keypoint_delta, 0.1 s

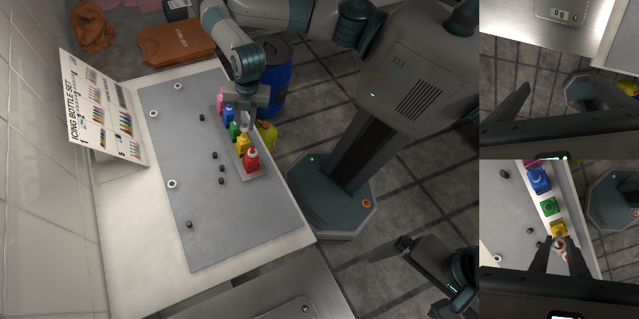R 29 688 517, 0 100 0, 99 0 -13, 31. L 343 579 40, 0 100 0, -69 0 73, 128. Base. Camera 876, 2 87 49, 100 -2 0

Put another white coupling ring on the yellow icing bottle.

R500502500505500500495500502 L500500500 B500500500
